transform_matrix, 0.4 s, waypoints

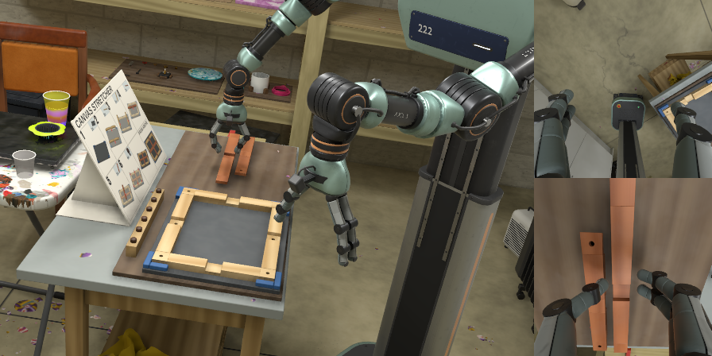R 122 -640 76, 0 0 -100, 70 -71 0, 38, tips 0 -28 145, 12 27 146, -12 27 147. L 639 93 340, 0 0 -100, 0 -100 0, 126, tips 0 75 145, 12 -74 147, -12 -74 147. Base. Camera 1392 623 891, -68 -58 -45, -69 71 13
right matrix: 0.713 0.701 0.000 0.122 0.701 -0.713 -0.001 -0.640 -0.001 0.001 -1.000 0.076; gripper: 0.038; thumb: 0.000 -0.028 0.145; index: 0.012 0.027 0.146; middle: -0.012 0.027 0.147
left matrix: 1.000 0.001 -0.002 0.639 0.001 -1.000 0.002 0.093 -0.002 -0.002 -1.000 0.340; gripper: 0.126; thumb: 0.000 0.075 0.145; index: 0.012 -0.074 0.147; middle: -0.012 -0.074 0.147
base: 0.000 0.000 0.000

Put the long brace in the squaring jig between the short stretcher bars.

right matrix: 0.758 0.653 -0.003 0.113 0.653 -0.758 0.000 -0.647 -0.002 -0.001 -1.000 0.062
left matrix: 1.000 0.001 -0.001 0.639 0.001 -1.000 0.001 0.093 -0.001 -0.001 -1.000 0.339
